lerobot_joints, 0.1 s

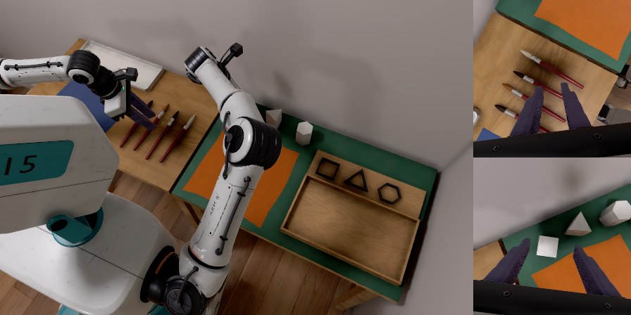R joints 126 8 -127 78 -72 73 -86, 588 -118 105, 33 -25 -91, -59 -81 0, 78. L joints 113 47 -91 116 107 -79 14, 419 112 125, 17 -26 -95, -84 -54 0, 32. Torso joints 198. Base. Camera 29 -412 959, 39 25 -88, 41 -91 -8
{"right_j1.pos": 126.3, "right_j2.pos": 8.4, "right_j3.pos": -127.4, "right_j4.pos": 78.4, "right_j5.pos": -72.1, "right_j6.pos": 73.4, "right_j7.pos": -85.8, "right_grip.pos": 61, "left_j1.pos": 112.9, "left_j2.pos": 46.7, "left_j3.pos": -91.3, "left_j4.pos": 116.3, "left_j5.pos": 106.6, "left_j6.pos": -79.2, "left_j7.pos": 13.8, "left_grip.pos": 25, "t1.pos": 197.5, "forward.pos": 0.0, "left.pos": 0.0, "turn_left.pos": 0.0}

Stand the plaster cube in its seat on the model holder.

{"right_j1.pos": 122.2, "right_j2.pos": 8.5, "right_j3.pos": -126.6, "right_j4.pos": 77.0, "right_j5.pos": -76.0, "right_j6.pos": 72.4, "right_j7.pos": -84.6, "right_grip.pos": 53, "left_j1.pos": 112.8, "left_j2.pos": 46.8, "left_j3.pos": -91.3, "left_j4.pos": 116.4, "left_j5.pos": 106.6, "left_j6.pos": -79.1, "left_j7.pos": 13.8, "left_grip.pos": 25, "t1.pos": 198.1, "forward.pos": -0.2, "left.pos": -0.1, "turn_left.pos": 0.0}
